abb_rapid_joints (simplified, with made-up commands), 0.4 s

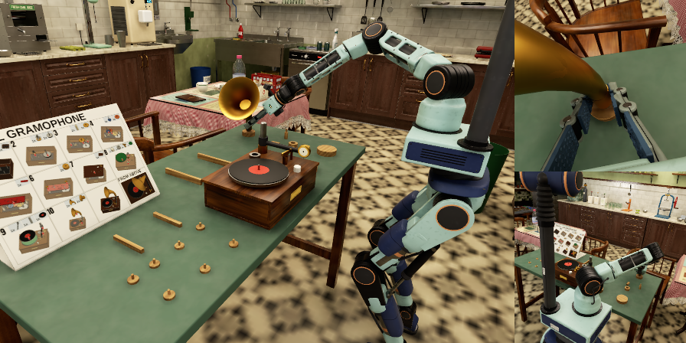R joints 40 70 47 84 -118 15 71, 786 -71 57, 72 11 -69, 14 -99 -1, 28. Torso joints 350. Base. Camera -4 1244 530, 45 -79 -42, -86 -50 3
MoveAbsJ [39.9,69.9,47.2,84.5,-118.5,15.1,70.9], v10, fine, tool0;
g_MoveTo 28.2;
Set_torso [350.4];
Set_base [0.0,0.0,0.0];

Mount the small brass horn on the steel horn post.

MoveAbsJ [39.6,68.0,46.4,84.9,-115.6,14.2,69.7], v40, fine, tool0;
g_MoveTo 0.4;
Set_base [-0.1,0.1,0.0];
